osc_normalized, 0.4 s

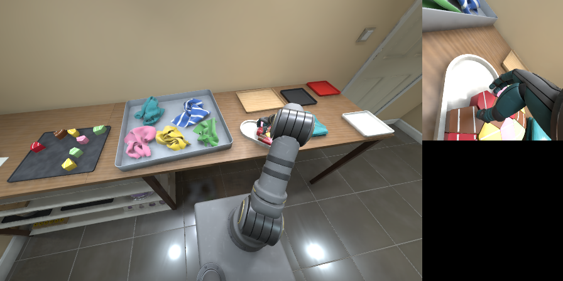R 528 -251 53, 0 -2 -100, 100 8 0, 48, tips 13 9 105, 18 70 106, 3 70 106. Base. Head -10 52. Camera 14 145 678, 61 -11 -79, -17 -98 0

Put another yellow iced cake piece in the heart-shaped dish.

[0.001, 0.034, 0.191, 0.002, 0.008, -0.022, -0.19, 0.000, 0.000, 0.000, 0.000, 0.000, 0.000, 0.000, 0.000, 0.000, 0.000, 0.000, 0.000, 0.000, 0.000]
